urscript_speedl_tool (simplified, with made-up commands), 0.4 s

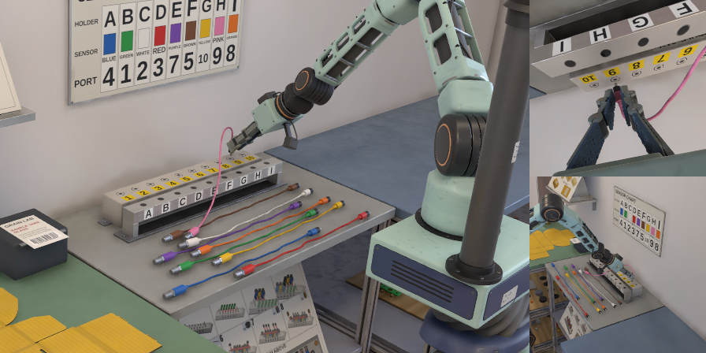R 7 750 1946, -54 70 47, -67 -1 -75, 13. Base. Camera 855, 4 39 92, 100 -9 0

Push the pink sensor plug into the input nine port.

speedl(in_tool([0.020, 0.001, 0.020, 0.00, 0.00, 0.00]), a=5)
rq_move(254)
set_base([0.000, 0.000, 0.000])
